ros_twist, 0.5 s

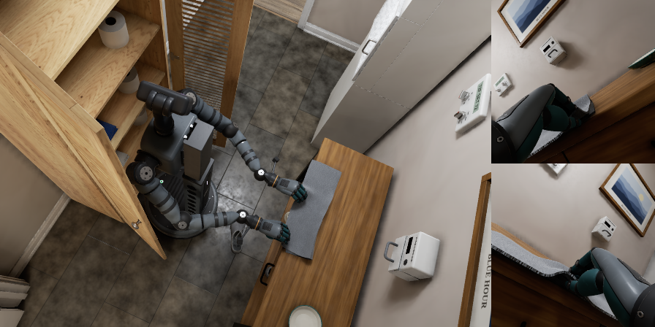R -589 -99 836, -82 4 -57, -56 3 82, 3, tips 15 35 126, 22 54 127, 3 52 127, -13 47 121, -28 49 109. L -589 135 834, -81 -1 -59, 59 0 -81, 0, tips 13 -33 127, 20 -48 124, 4 -47 125, -13 -47 122, -28 -49 109. Camera -346 549 2402, 4 -39 -92, -91 -39 13

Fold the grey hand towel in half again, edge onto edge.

right_twist: {linear: {x: 0.000, y: 0.001, z: 0.000}, angular: {x: 0.00, y: 0.00, z: 0.00}}
right_gripper: {position: 0.000}
right_thumb: {thumb_x: 0.000, thumb_y: 0.000, thumb_z: 0.000}
right_index: {index_x: 0.000, index_y: 0.000, index_z: 0.000}
right_middle: {middle_x: 0.000, middle_y: 0.000, middle_z: 0.000}
right_ring: {ring_x: 0.000, ring_y: 0.000, ring_z: 0.000}
right_little: {little_x: 0.000, little_y: 0.000, little_z: 0.000}
left_twist: {linear: {x: 0.009, y: 0.004, z: -0.001}, angular: {x: 0.00, y: 0.00, z: 0.00}}
left_gripper: {position: 0.000}
left_thumb: {thumb_x: 0.000, thumb_y: -0.006, thumb_z: -0.001}
left_index: {index_x: 0.000, index_y: 0.004, index_z: -0.001}
left_middle: {middle_x: 0.001, middle_y: 0.002, middle_z: -0.001}
left_ring: {ring_x: 0.000, ring_y: 0.000, ring_z: 0.000}
left_little: {little_x: 0.000, little_y: 0.000, little_z: 0.000}
